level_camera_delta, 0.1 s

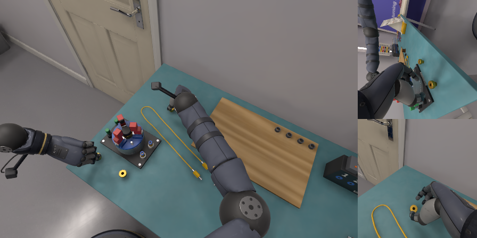R -12 645 462, -36 92 14, 37 0 93, 21, tips 15 22 125, 15 72 126, 7 43 74, -10 40 66, -21 39 59. L -275 634 249, 30 82 49, -85 0 52, 21, tips 15 -22 124, 15 -72 125, 6 -43 74, -10 -40 66, -21 -39 60. Camera 703, 2 86 52, 100 -2 0

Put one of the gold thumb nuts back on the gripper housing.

R501501500500500500499t500499500i500499500m500500500r500501499l500500500 L500513500500501500500t500501500i500500500m500500500r500500500l500500500
